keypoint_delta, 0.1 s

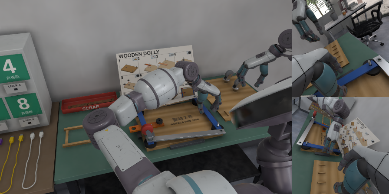R 493 607 978, 0 100 0, -96 0 27, 39, tips 21 28 153, 30 87 155, 6 87 154. L 284 710 910, 2 100 -2, -97 1 -25, 42, tips 21 -27 153, 29 -90 155, 5 -89 155. Base. Camera 771, -1 57 82, 100 3 0

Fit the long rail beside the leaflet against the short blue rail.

R500500500t500500500i500501500m500499500 L501482499505500502496500500t500500500i500500499m500500500 B500500500
